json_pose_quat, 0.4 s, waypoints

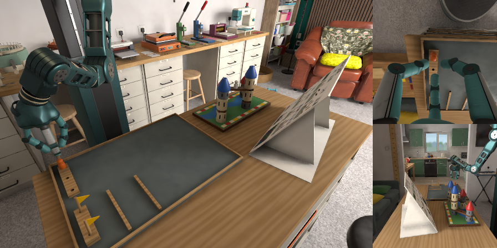R 259 -393 97, 0 1 -100, 71 71 1, 27, tips 0 -22 152, 19 11 152, -19 11 152. Base. Camera 829 -546 470, -47 68 -56, 83 56 -2
{"arm": {"position": [0.259, -0.393, 0.097], "rotation": [0.001, 0.383, 0.924, 0.004], "gripper": 0.027, "thumb": [0.000, -0.022, 0.152], "index": [0.019, 0.011, 0.152], "middle": [-0.019, 0.011, 0.152]}, "base": [0.000, 0.000, 0.000]}

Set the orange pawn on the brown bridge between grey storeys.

{"arm": {"position": [0.259, -0.396, 0.051], "rotation": [-0.001, 0.385, 0.923, 0.001], "thumb": [0.000, -0.021, 0.152], "index": [0.018, 0.011, 0.152]}}
